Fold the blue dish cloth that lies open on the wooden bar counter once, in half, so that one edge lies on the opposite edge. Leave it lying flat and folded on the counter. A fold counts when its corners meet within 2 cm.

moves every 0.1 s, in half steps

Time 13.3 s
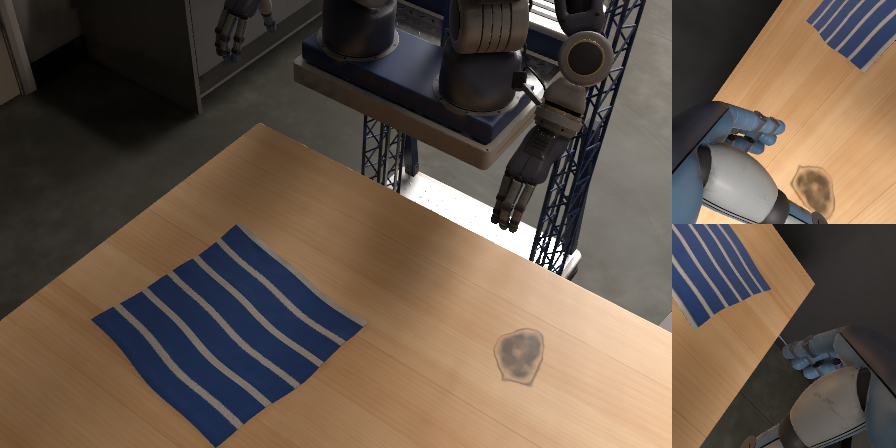C546 R468702550500600500439500420080t513490603i518589604m503590605r489590602e527614625 L567715471500600500561500580081t513510603i518411604m503411605r489410602e571614549

R501498502t500501500i500499500m500499500r500499500 L501498502t500499500i500501500m500501500r500501500
R499510490t500512501i500488501m500488500r500488500 L487506498t500489501i500512501m500512500r500512500
R497528471500502500500t500512501i500486501 L464520492500502500500t500488501i500514501r500512500
R497534466500504500500t500514500i500487500m500488500r500489500 L454524489500504500500t500486500i500513500m500512500r500511500
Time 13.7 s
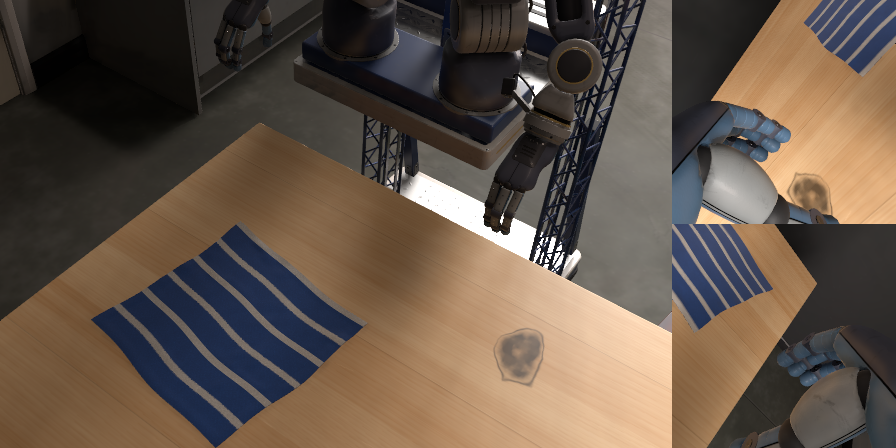C546 R467706546500600500439500421064t513501605i518576605m503579605r489579602e524613621 L562718469500600500561500579065t513500605i518424605m503421605r489421602e571615546

R498528470t500512500i500489500m500488500r500489500 L461520491t500488500i500511500m500512500r500512500
R499524477t500513500i500488500m500488500r500488500 L471516493500502500500t500487500i500512500m500512500r500512500
R499522477500502500500t500511500i500490500m500488500r500488500 L472514495t500489500i500510500m500512500r500512500
R497520479t500504500i500495500m500495500r500495500 L474514494498502501500t500495500i500505500m500505500r500505500
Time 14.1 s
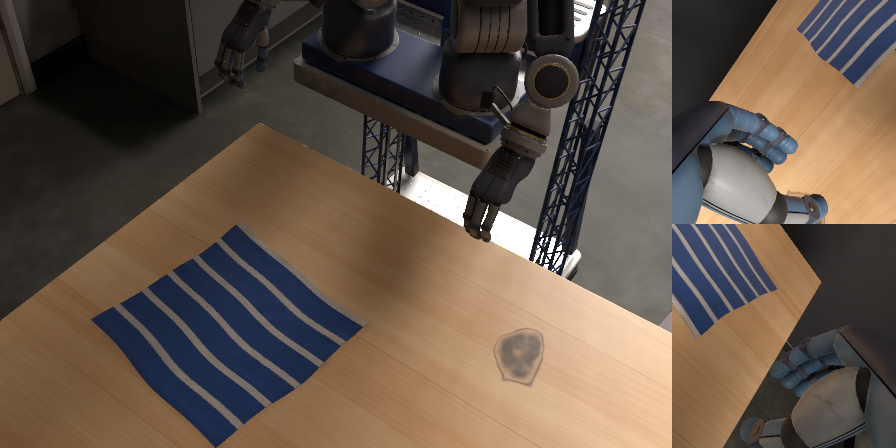C546 R467711541500600501438501422038t513514605i518564605m503566605r490566602e519612611 L556721467500600501562499578039t513486604i518436605m503434605r490434602e569616542

R497520479498502501500t500503500i500497500m500495500r500495500 L474514494t500497500i500503500m500505500r500505500
R498516483498502501500t500501500m500499500 L478510495500502500500t500499500m500501500
R499512490t501510498i500493499m500496499 L485506497t501491498i500507499m500504499
R501508492500502500500t500502500i500498500m500499500 L489506499t500498500i500502500m500501500
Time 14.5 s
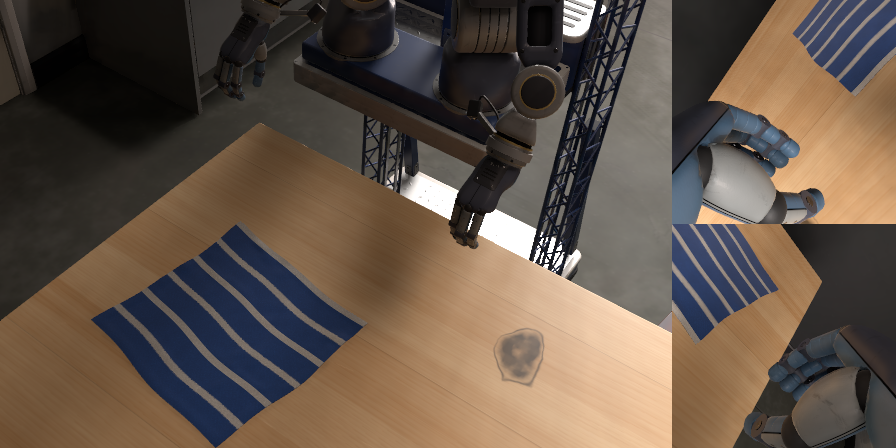C546 R466716537500600500436500423027t513520604i518558605m503561605r490562602e516612605 L550724466500600500563500577027t513480604i518442605m503439605r490439602e568617539

R502508493i500501500 L489504499i500499500
R501506492 L489504499500502500500
R501506492i500502500 L490504498i500498500
R501508492 L490504498
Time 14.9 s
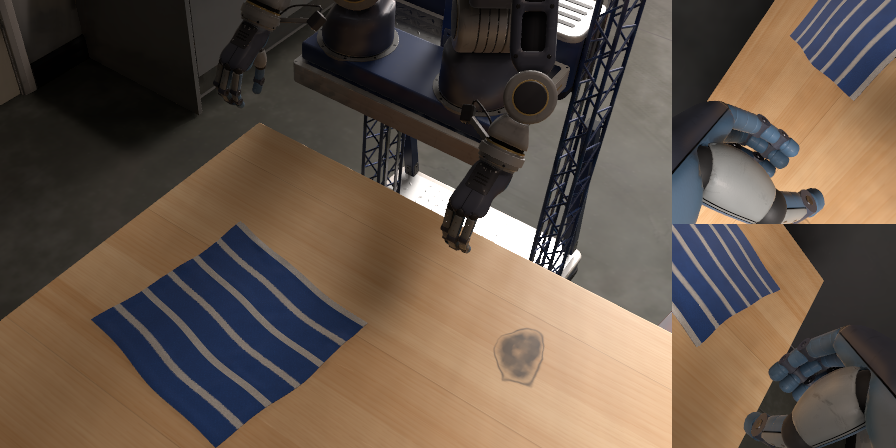C546 R466717534500600500436500423030t513518604i518561605m503561605r490561602e516612601 L548726465500600501564500577030t513482604i518439605m503439605r490439602e568618537

R501508492 L489504499
R499506493 L489504499
R499506493498502501500 L490506498
R501508492 L490506498
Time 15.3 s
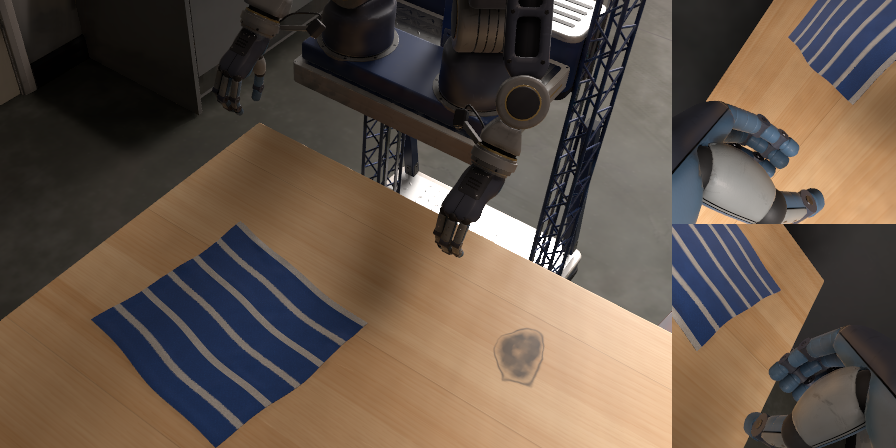C546 R466719532499600500435499424030t513518604i518561605m503561605r490561602e515613597 L545727464500600500564500577030t513482604i518439605m503439605r490439602e567619535

R502508493 L489504499498502501500
R499508493 L489504499
R499508493e500504479 L489504499
R500516484500502500500e506508461 L478510495500502500500
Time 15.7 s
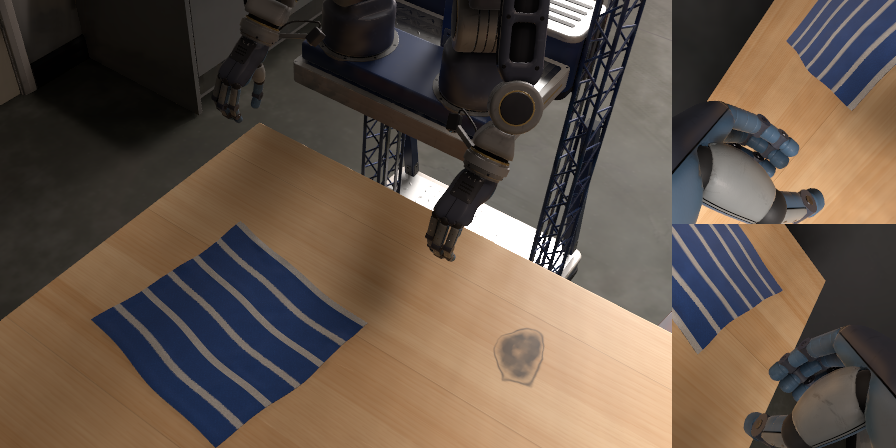C546 R465721530499600500435499424030t513518604i518561605m503561605r490561602e515613592 L543728464500600500565500576030t513482604i518439605m503439605r490439602e567619533

R500532466500504500500e511520427 L458522488500504500500
R494546453e519534399 L442532484500504500500
R493554443499504498500e532550380 L429538482500504500500
R493562437499506498500e539564374 L421542478500506500500
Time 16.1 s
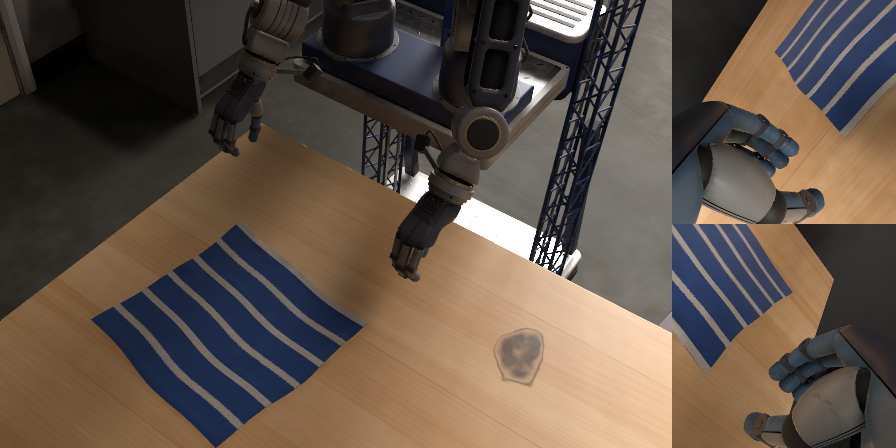C546 R464731520500600500433500426030t513518604i518561605m503561605r490561602e520620572 L531735460500600500567500574030t513482604i518439605m503439605r490439602e563624525

R495562439500506500500e539572385 L422542480500506500500
R495556441500506500500e534572405 L428538483
R497544453e527560430 L442530484497504500500
R497532466498504501500e518546450 L456524488
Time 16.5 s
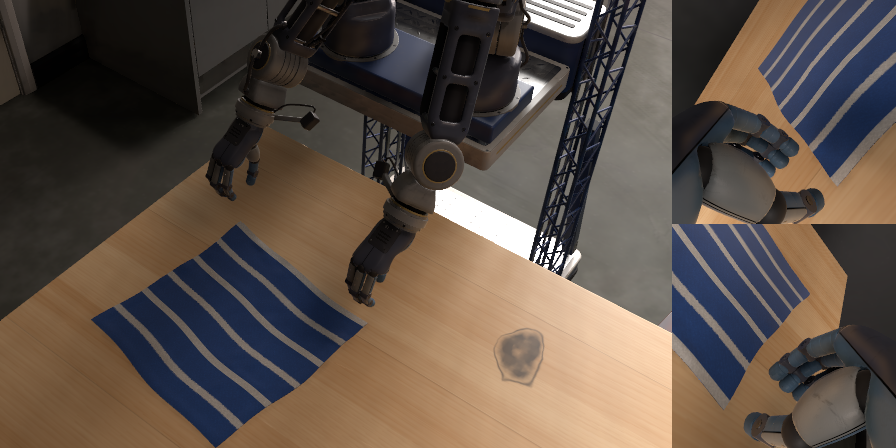C546 R463744507500600501430500428030t513518604i518561605m503561605r490561602e527635551 L514745455500600500570500571030t513482604i518439605m503439605r490439602e553631516

R497516481e511528472 L475512495
R499504493e504512489 L492502499
Re500504497
hold
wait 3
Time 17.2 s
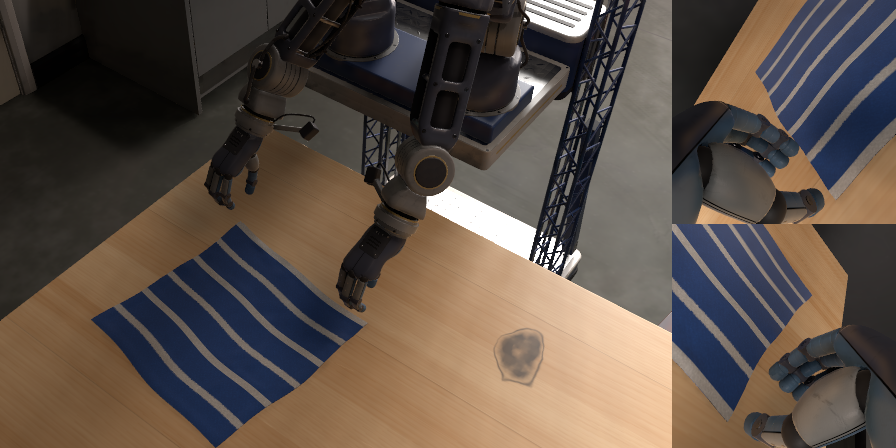C546 R463746505500600500430500429030t513518604i518561605m503561605r490561602e528639548 L512746454500600500570500571030t513482604i518439605m503439605r490439602e550633514

R501496504 L503496503
hold
hold
L500498503
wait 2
R501492502
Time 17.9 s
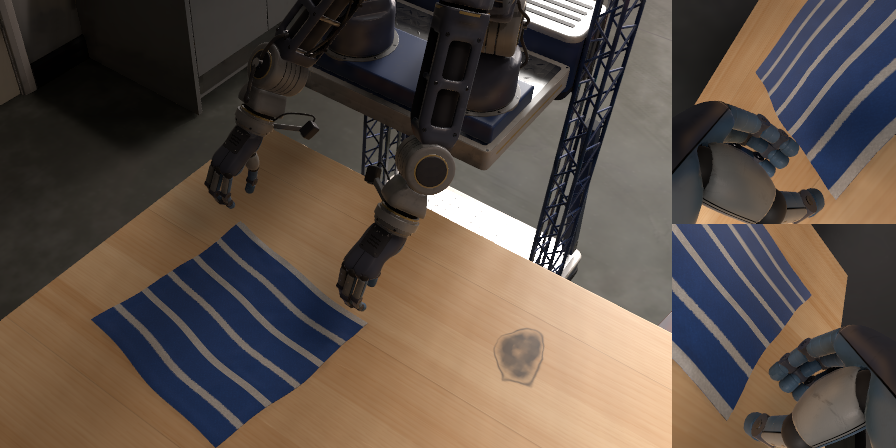C546 R463746505499600500430500429030t513518604i518561605m503561605r490561602e528638548 L512746455500600500570500571030t513482604i518439605m503439605r490439602e551633515

R504484499498498501500
R505472496497498503500e510488515
R506460495495498504500e515482524
R508448493495496507500e513474534
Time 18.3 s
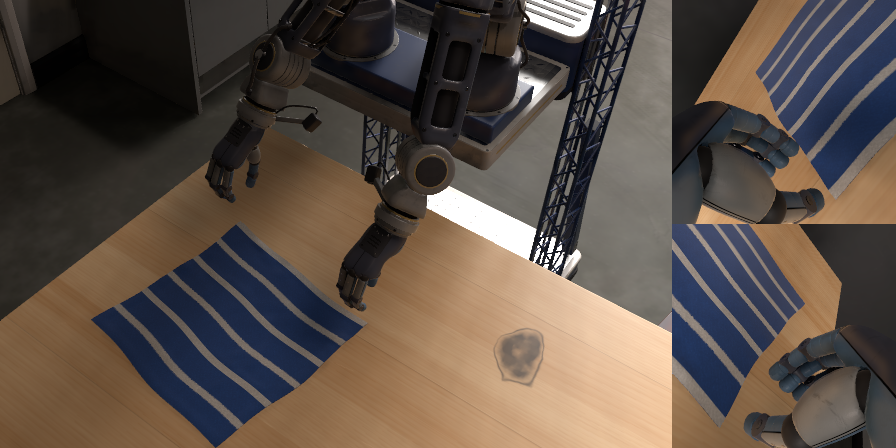C546 R464740504498600498431497428030t513518604i518561605m503561605r490561602e530635552 L512746455500600500570500571030t513482604i518439605m503439605r490439602e551633515

R510438494495496507500e514468544
R512430495492496507500e515464551
R511424498492496507500e511462559
R510418502491496508500e506460566
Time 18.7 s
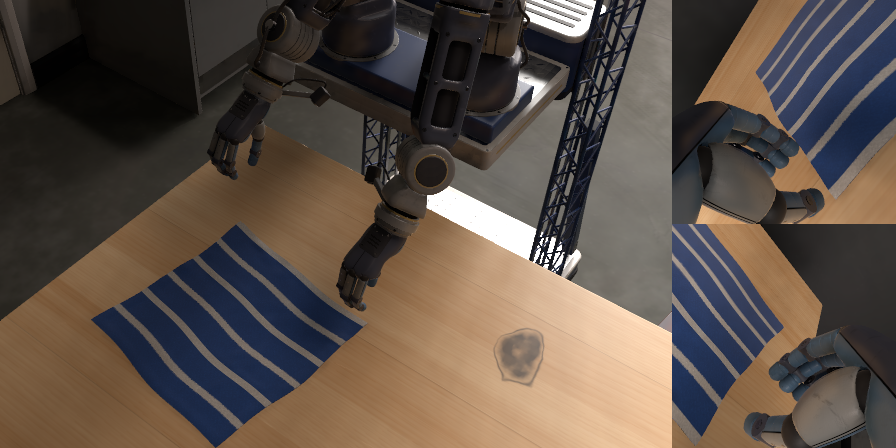C546 R465728502493600494433491426030t513518604i518561605m503561605r490561602e533627563 L512746455500600500570500571030t513482604i518439605m503439605r490439602e551633515

R508416506491496508500e500458574
R506416510490498506500e491460579
R502420514490498503500e479462584
R497426521489498502500e467464584
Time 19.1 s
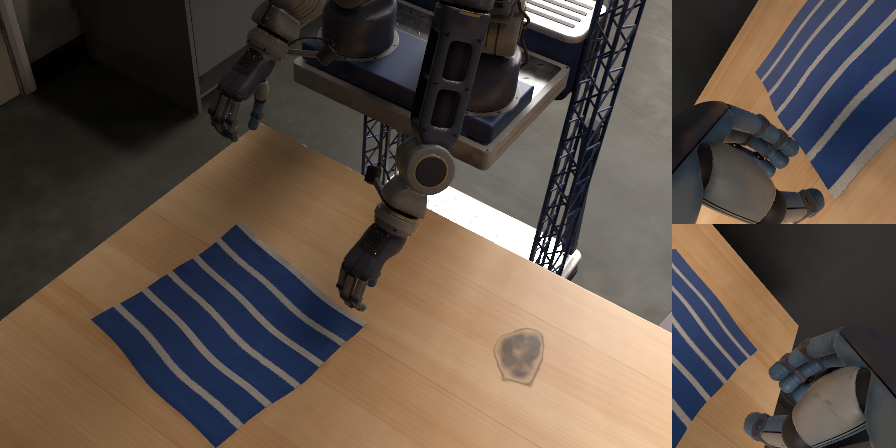C546 R467707504489598486435482426030t513518604i518561605m503561605r490561602e531619581 L512746455500600500570500571030t513482604i518439605m503439605r490439602e551633515

R492436525490500501500
R487450527493502498500e442474576
R481466527493502495500e428480570
R477482525495502494500e417488560
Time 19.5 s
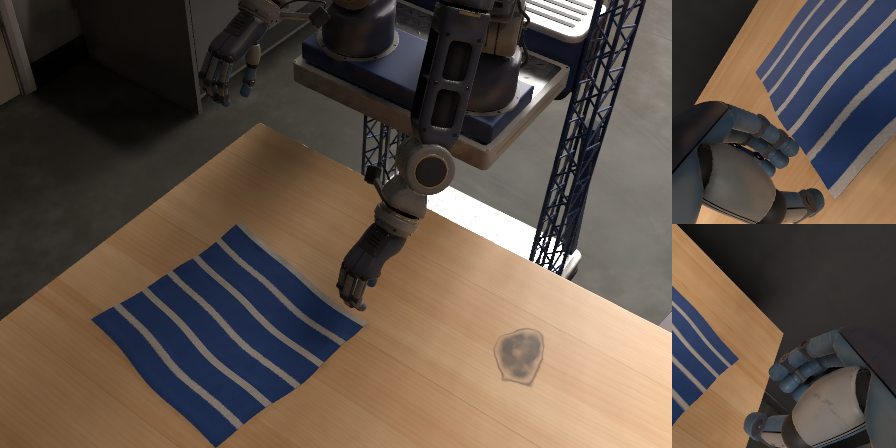C546 R464697508489597480435478427030t513518604i518561605m503561605r490561602e518613598 L512746455500600500570500571030t513482604i518439605m503439605r490439602e551633514

R476500521496502493500e411496547
R478514511498502491500e410504533
R481524503499504490500e412510517
R486534496502506490500e415516502
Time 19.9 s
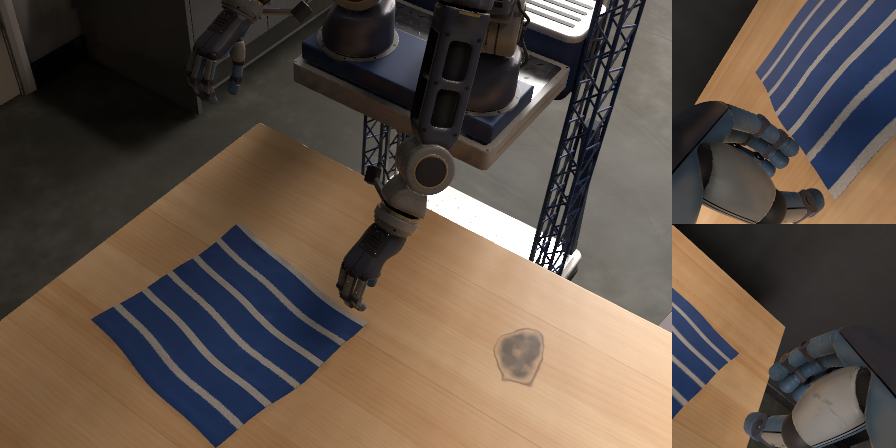C546 R459699511496597478432481429030t513518604i518561605m503561605r490561602e499613605 L512746455500600500570500571030t513482604i518439605m503439605r490439602e551633515

R491544492503506492500e417520489
R494552490505504493500e422524477
R497560490508502493500e427526467
R501566489509502495500e434530459 L501498502
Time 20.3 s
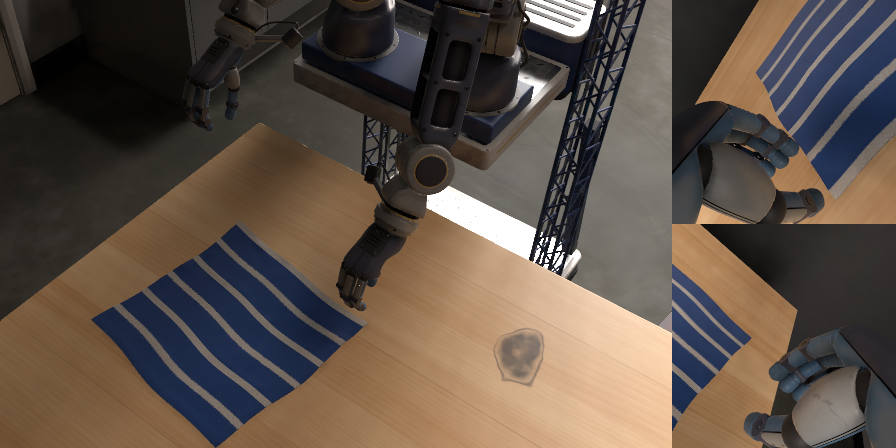C546 R457711509501598482429488431030t513518604i518561605m503561605r490561602e482618600 L512745455500600500570500571030t513482604i518439605m503439605r490439602e550633515

R505570488510502497500e441534453
R508570488509502498500e451534449
R511568491510500499500e460534447
R513566494511500501500e467534446
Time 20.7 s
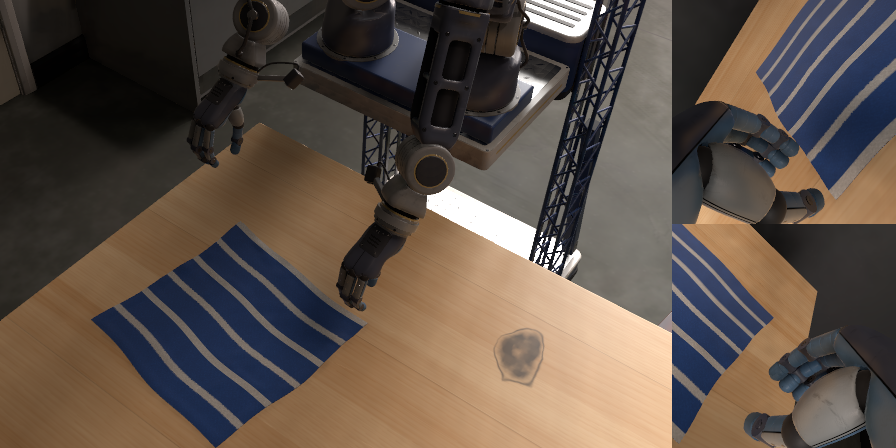C546 R458727506503599490428495431030t513518604i518561605m503561605r490561602e471626589 L512745455500600500570500571030t513482604i518439605m503439605r490439602e551633515

R513562494510498502500e474532448
R515556495508498503500e480530452
R514550498507498502500e485528458
R513542500507498502500e490524464
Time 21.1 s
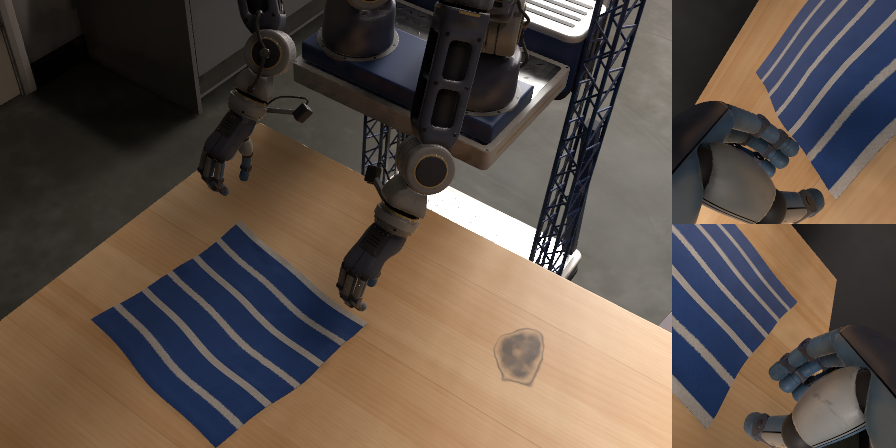C546 R461738505502600496428498430030t513518604i518561605m503561605r490561602e466632579 L512745455500600500570500571030t513482604i518439605m503439605r490439602e551633515

R510532499507498502500e494520471
R508522501e496514477
R506514500501500502500
hold
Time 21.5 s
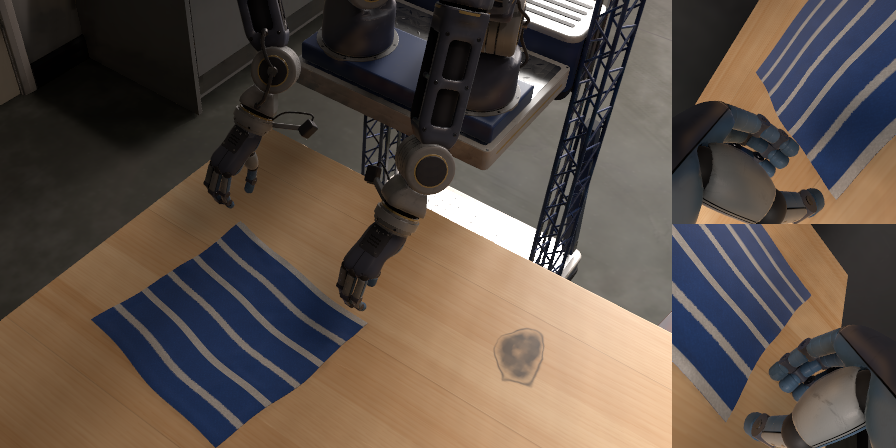C546 R463746505500600500429500429030t513518604i518561605m503561605r490561602e465635574 L512745455500600500570500571030t513482604i518439605m503439605r490439602e551632515

R501500502
hold
hold
R501518489 L489518499
R499538477 L478536495
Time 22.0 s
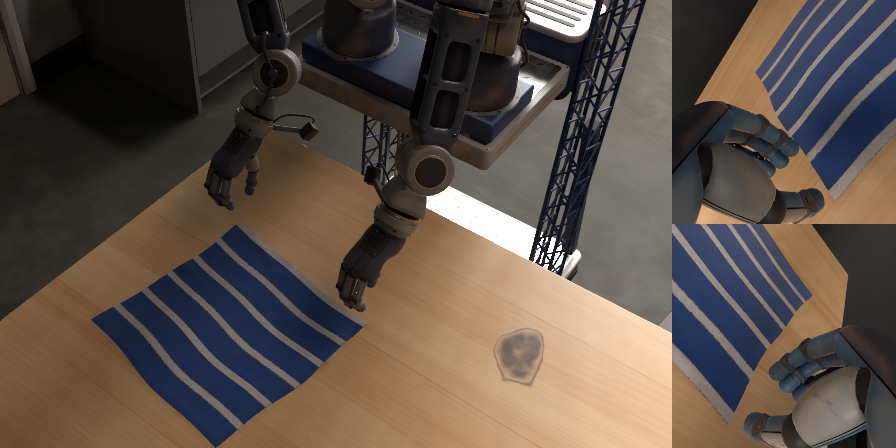C546 R463747504500600500429500429030t513518604i518561605m503561605r490561602e464637572 L511747454500600500570500571030t513482604i518439605m503439605r490439602e549634514

R496544477 L476542494
R498538483 L483538496
R501534489 L490534498
R500530494 L494530500500502500500
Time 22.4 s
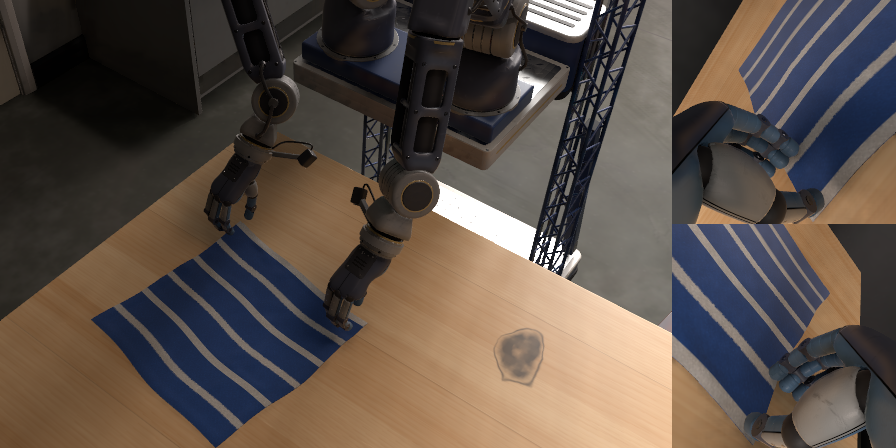C546 R462756499500600500429500429030t513518604i518561605m503561605r490561602e459646566 L507755453500600500570500571030t513482604i518439605m503439605r490439602e541640510

R500524497 L497524500e490520485
R502518499 L500518500e494516490
R501508502 L501510502e495510494
Le497504497
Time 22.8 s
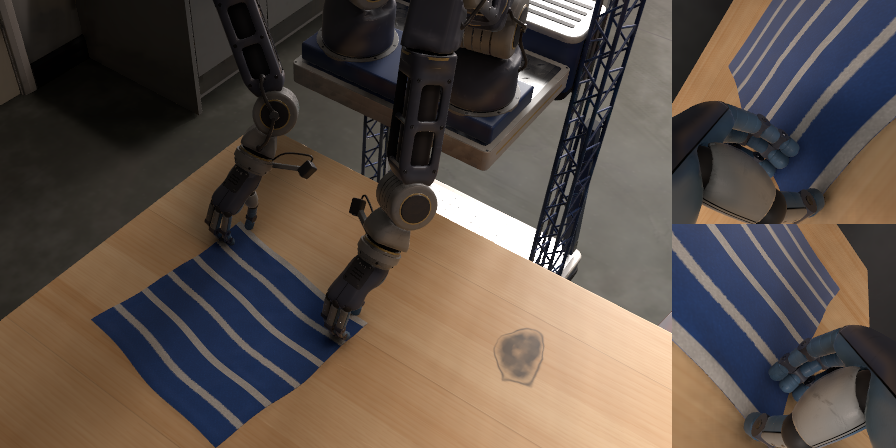C546 R462761499500600500429500429030t513518604i518561605m503561605r490561602e457650564 L506761453500600500571500571030t513482604i518439605m503439605r490439602e539643508

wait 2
R501500502
R501502502 L500500503
R501506502 L500504503
R501508502 L501506502
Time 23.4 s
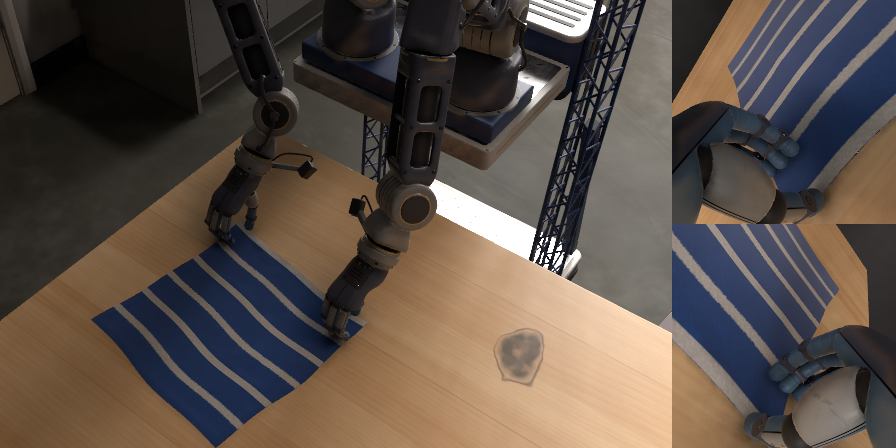C546 R462761499500600499429499429030t513518604i518560605m503561605r490561602e457650564 L506761453500600500571500571030t513482604i518439605m503439605r490439602e538644507

L501508502
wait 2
Ri500501501
Ri500502501m500501501
Li500498501m500498501
Rm500502501
R503506503t500505500i500495500m500496501r500494500 Lt500495500i500504500m500504500r500505500
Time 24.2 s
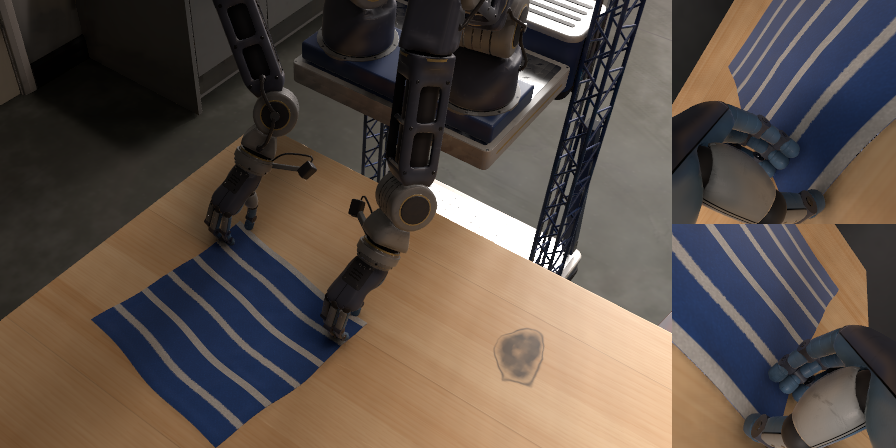C546 R462761498500600499429499429030t512517605i517560605m503560605r490561602e457650563 L506761453500600499571501571030t513483604i518440605m503440605r490439602e538644507

Rm500496500 L503506503i500505500
R503504503t500505500i500494500m500495500r500494500 L503504503i500505500m500505500r500505500
Rt500505500i500494500m500495500r500494500 Lt500494500i500505500m500505500r500505500
Ri500494500m500495500r500494500 Lt500494500i500505500m500505500r500505500
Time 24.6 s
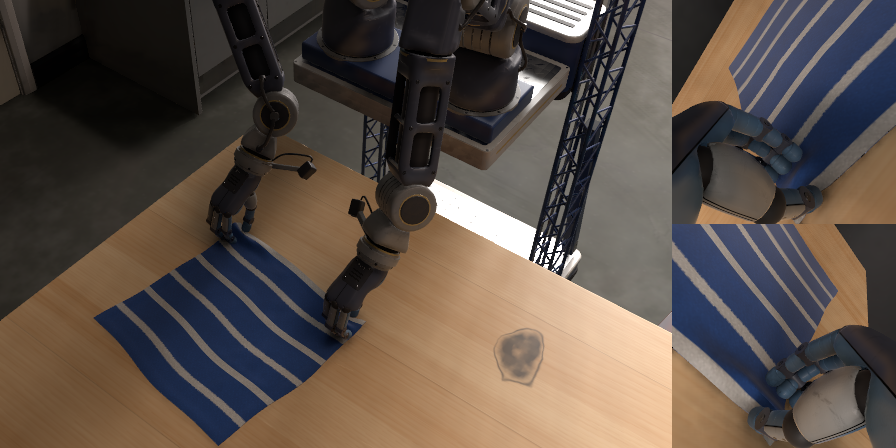C546 R462761498500600499429499429017t513524605i517554606m503554605r490553603e457650563 L506761453500600500571500571021t513479605i518446605m504446605r490446602e538644507

Rt500504500i500494500m500495500r500494500 Lt500495500i500505500m500505500r500506500
Rt500505500i500493500m500495500r500494500 L503504503t500494500i500506500m500505500r500506500
R502506506t500505500i500493500m500495500r500494500 L503504503t500493499i500506500m500505500r500506500
Rt500505500i500493499m500495500r500494500 Lt500492499i500506500m500505500r500506500
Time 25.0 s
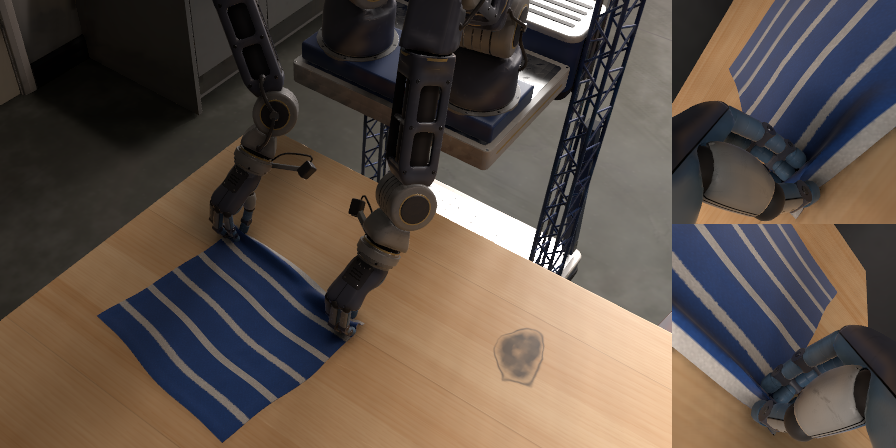C546 R462761498500600499429499429006t513529605i518547606m503548605r489545603e457650564 L506761453500600500571500571009t513474605i518452606m504452605r489453603e538644507

Rt500505500i500497499m500495500r500494499 Lt500493500i500506500m500505500r500506500
Rt500505500m500495500r500494499 Lt500495500i500506499m500505500r500506500
R503506503t500506500m500495500 Lt500495500i500507498m500505500r500506499
Rt500507500m500495500 Lt500494500i500506498m500505500
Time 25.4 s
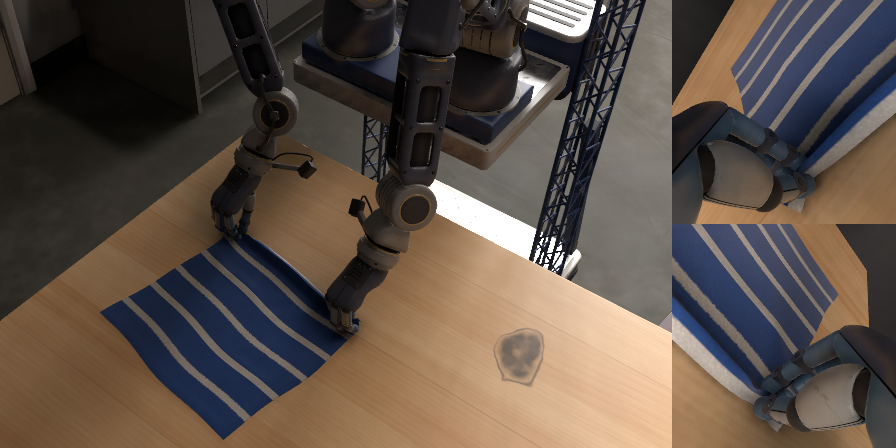C546 R462761498500600499429500429000t513532605i517546605m503543605r489539602e457650564 L506761453500600500571501571000t513469605i518457606m503457606r489460602e538644507

Rt500508499m500495500 L503506503t500497500i500504499
Rt500507498i500497499m500498499 Lt500492498i499505499m500502499r500501500
R501506504t501513496i500492498m501495498 Lt501486495i499508497m500504498
Rt501518494i499490497m501494497 L504506505t501483494i499510496m500505497
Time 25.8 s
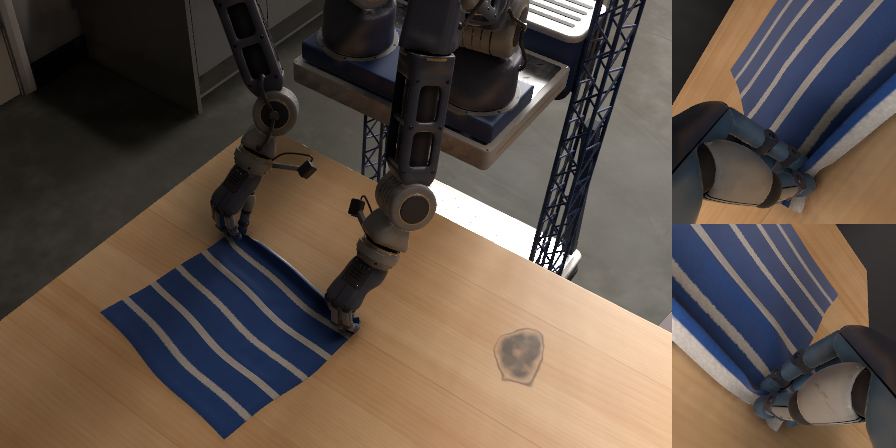C546 R462761498500600500429500429000t513533606i518545606m503542606r489539602e457650564 L506761453500600500571500571000t513469606i518457606m503458606r489462602e538644508

R501504504t501518494
Ri499491497 L504504502i498510496
Lm501505498
R503506503
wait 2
R507488508505500496500 L508486506503500497500
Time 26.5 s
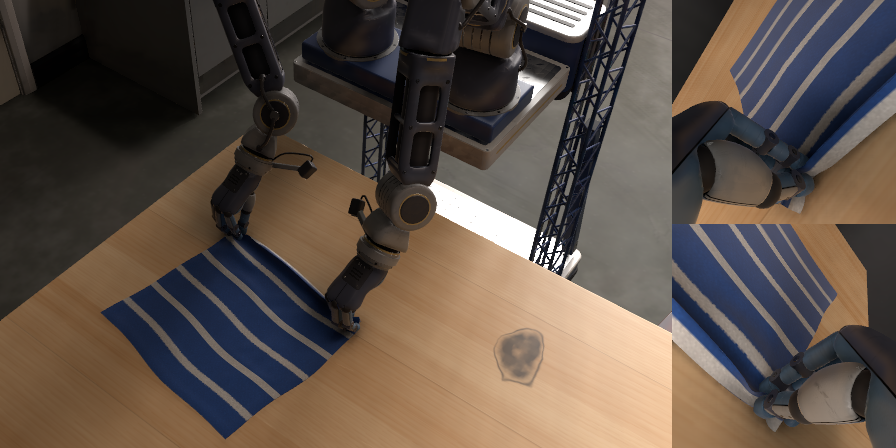C546 R462761498500600499429500429000t513533606i518544606m504542606r489539602e457650564 L506761453500600500571500571000t512468605i519457606m503459606r489462602e538644508

R513470515508500493500 L515468514506500495500
R526460528508500493500 L528458526508500493500
R541458541509500492500 L542458540508500491500
R555464555508502491500 L557464554508502491500e562458526
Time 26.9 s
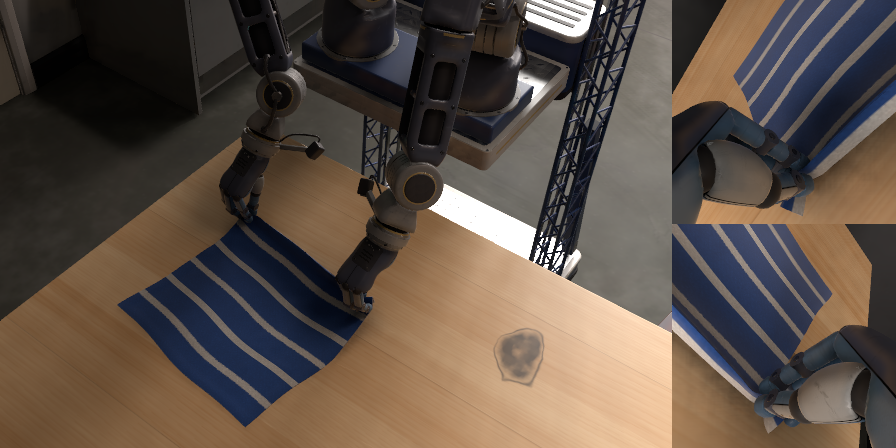C546 R468753504505600506429508430000t513534606i518544606m503542606r489538602e463641568 L512753459505600505571493570000t512468605i519457606m503459606r489462602e547636512

R563472562508502491500 L566474562509502492500e559462529
R561482561508500493500 L564482559508500493500e542468530
R553488552505500496500 L553488552505500496500e526476528
R530494532 L531496534503500497500
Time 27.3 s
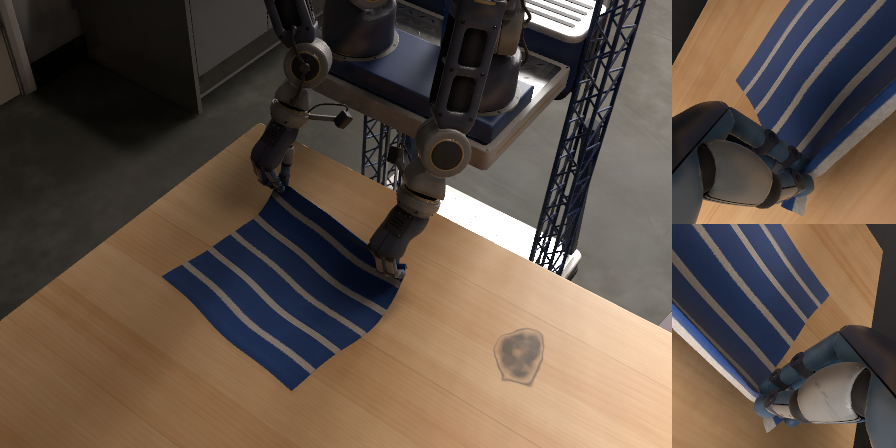C546 R481749517510599510429514431000t513534606i518544606m503542606r489538602e470633573 L525749471510599510571486570000t512468605i519457606m503459606r489462602e556628519

R509498511502500499500
L501500502
hold
L501498502
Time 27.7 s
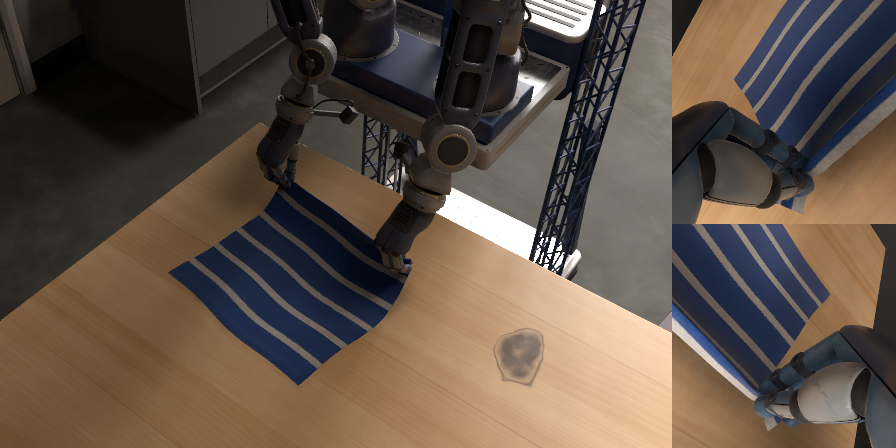C546 R482749518511599511430515431000t513534606i518544606m503542606r489538602e470632573 L526749472510599511570485570000t512468605i519457606m503459606r489462602e557628519

hold
R497496500 L497496500502502499500
R491490492503500497500 L491488492503500497500
R485484486505500496500 L486482483
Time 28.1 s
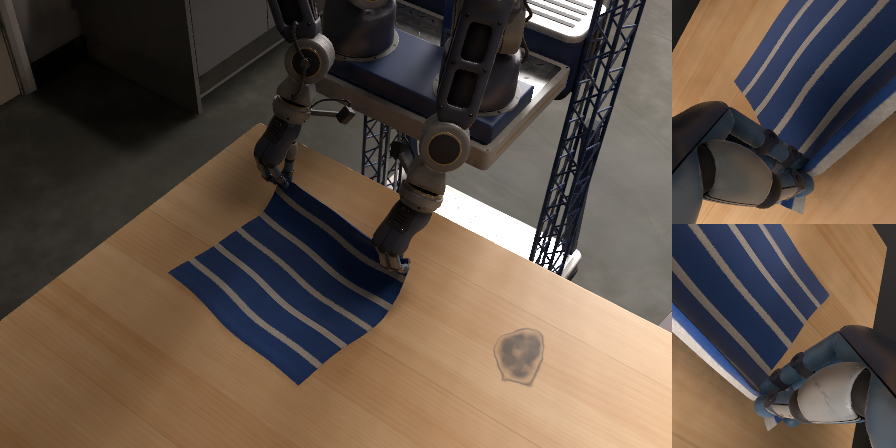C546 R481748517512599512430517431000t513534606i518544606m503542606r489538602e471632574 L525747471511599512570483569000t512468605i519457606m503459606r489462602e560628519

R486482483503500497500 L486482483503500497500
R484484485503500497500 L485484486505500496500
R484484485505500496500 L485482486503500495500e452500515
R482482482505500496500 L484482482503500495500e459502511
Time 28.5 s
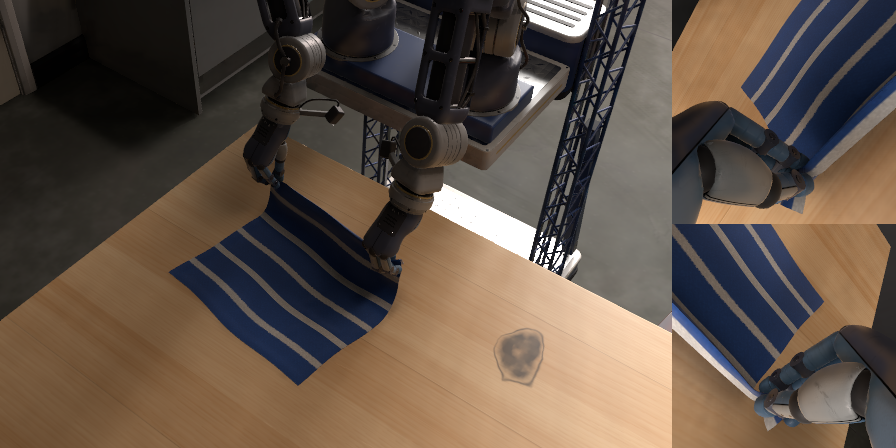C546 R477744513515598515430521432000t513534606i518544606m503542606r489538602e471631575 L521744467515598515570479569000t512468605i519457606m503459606r489462602e551627522

R467484465508498491500 L467484465509498492500e436518502
R446488443512498487500 L446490446514498488500
R436504434514498485500 L438506437515498484500
R436520434515498484500e428584465 L437522436514498483500
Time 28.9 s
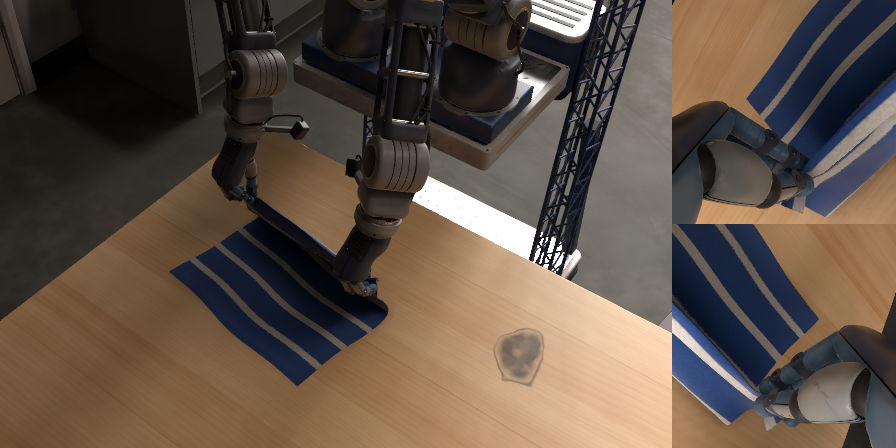C546 R466744500524594524434534433000t513534606i518544606m503542606r489538602e462639573 L510744455523594525566466567000t512468605i519457606m503459606r489462602e534635520

R436536434515498484500e431598456 L437536436514498483500
R436546434514498485500e444606448 L437546436514498485500
R441550437514498488500e462604446 L439550439512500487500
R445548442511500491500e479598447 L443546443509500489500
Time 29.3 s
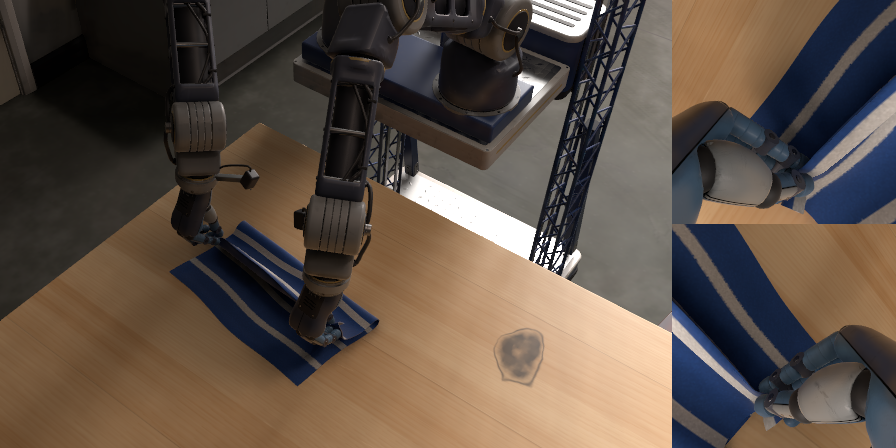C546 R452754486534587535439549438000t513534606i518544606m503542606r489538602e449661562 L497754442534587535561451562000t512468605i519458606m503459606r489462602e518657509

R454536452506500495500 L455534454506500495500
R464522465 L467520465
R482508482t501511496i500496498m500498498r500504501 L480506480t501490496i499504498m501500498r500496501
Rt500498499i500506500m500508499r500510501 L495502494t501501498i499494500m500491499r499488501
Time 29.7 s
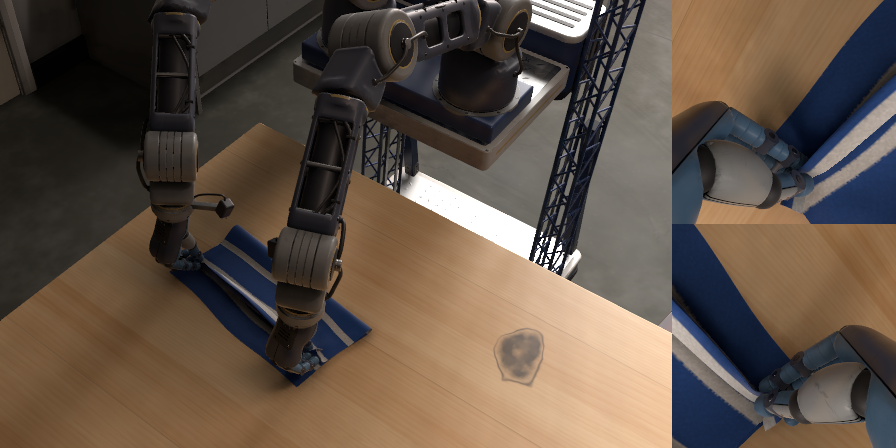C546 R446758480535586537440551439000t513534606i518545606m503543606r489541602e449673555 L490758435535586536560449562000t512468605i518457606m503457605r489460602e515672503

R498498501t500488499i500515501m500512500r500517501 Lt501510499i499485500m500485500r498480502
Rt500486499i500513499m500513499r500513500 Lt501512500i499485500m500486500r500487500
R501498502i500508499m500510500 Lr501493499
Ri500502499m500505500r500505499 Li500497500r501496499
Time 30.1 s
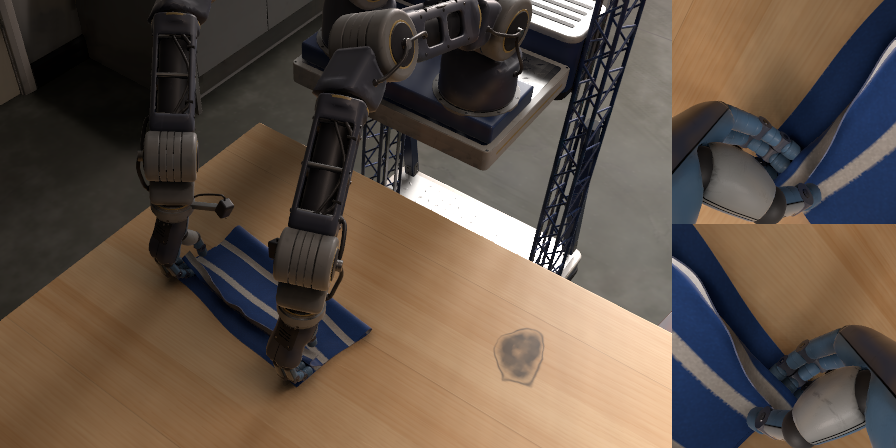C546 R446758480535586537440551438023t513522604i518558605m503557605r489555602e449673555 L491758435535586536561450562024t513479604i517442606m503443605r489444603e515672503

hold
hold
R501498502
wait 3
R497494497495500504500t500498500i500502500m500502500r500502500 L497492497495500504500t500501500i500498500m500498500r500499500
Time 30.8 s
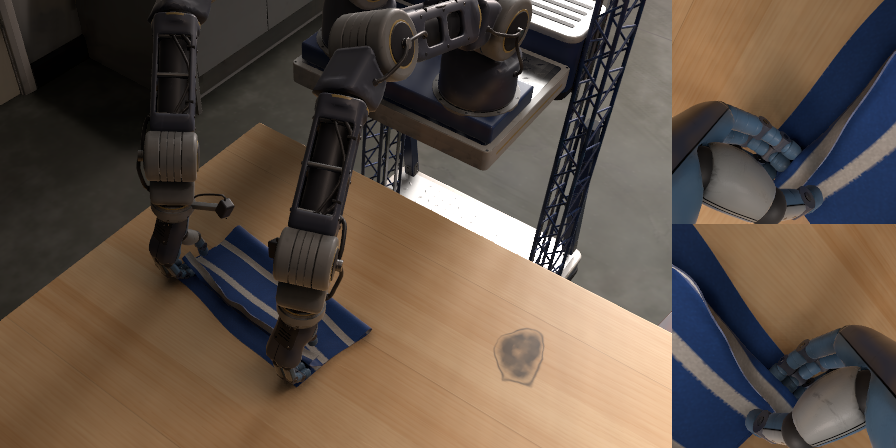C546 R446758480535586537440550438025t513521604i518558605m503558606r489558602e449673555 L491758435535586536561450562025t513480605i518442606m503442605r489441603e515672503

R492490491491500508500t500496500i500504500m500504500r500505500 L492488491491500508500t500504500i500495500m500496500r500496500
R488486489485500513500 L488486489486500515500
R485486486482500518500t500495500i500505500m500505500r500505500 L485488486482500518500t500505500i500495500m500495500r500495500
R484482485479500521500t500484500i500516500m500516500r500515500 L484482485479500521500t500515500i500485500m500485500r501487500
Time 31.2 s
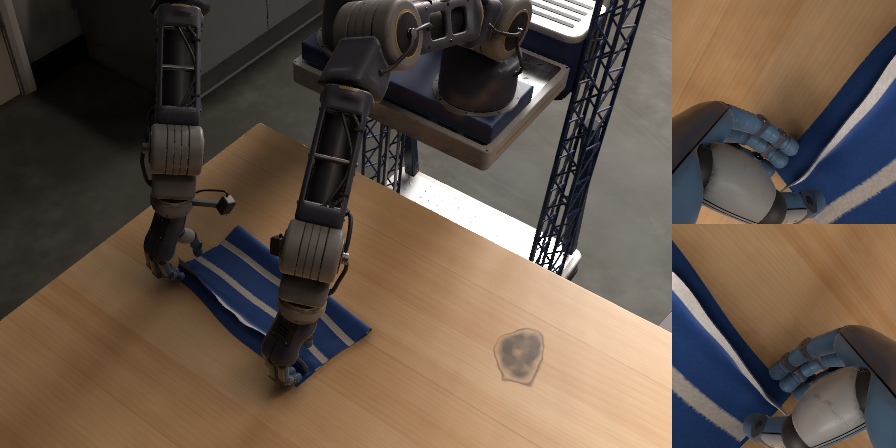C546 R443756477526592528435538434033t513516604i518562605m503563606r489563602e450668556 L488756432526593527565462566034t513484605i518437606m503438605r489437603e517667504

R483476483477500522500t500474499i500526499m500523500r500524501 L484476485477500522500t500526499i500475499m500476501r501478501
R487462488477500522500t500477499i500522499m500522500r500522500e518456511 L490462488477498522500t500523498i500478498m500477500r500480500
R495450494477500522500e523448515 L495450494477500522500t500514498r500487499
R504440505480500520500m500506499e530438519 L502440506480500520500r500493498
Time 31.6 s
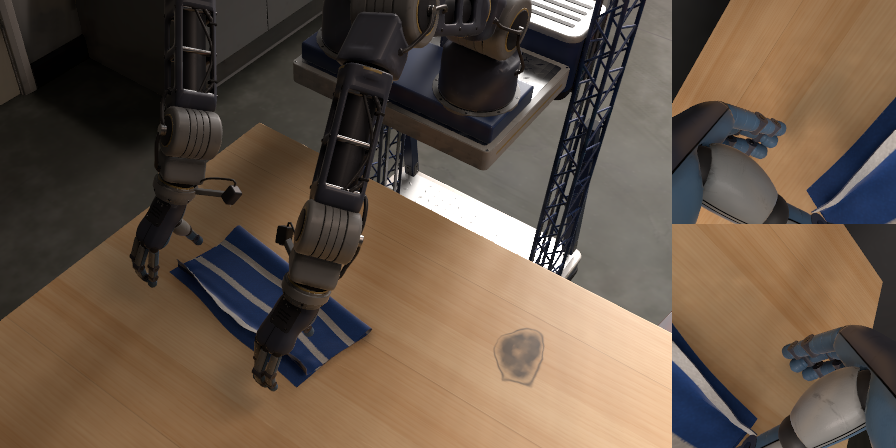C546 R439749473510599511431515429080t513490604i518589604m503588606r489588602e454658559 L484749428510599510569486571081t513509603i518413605m503412606r490414603e523656506

R516434513483500517500e534434524 L515434514483500517500r500496499
R524434525488500513500 L522434523488500513500
R529442531492500507500 L530442529494500508500
R529456531497500503500 L529456531
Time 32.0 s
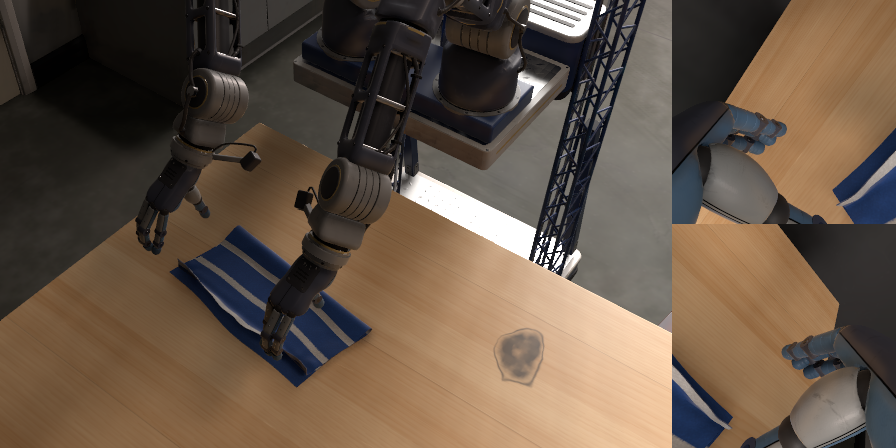C546 R443736477501600501430501428080t513490603i518588605m503590605r489590602e462644565 L488736433500600501570499572081t513511603i518413605m503410605r490410602e535642510

R525470526 L525470526498500501500
R516484515 L514484517
hold
hold
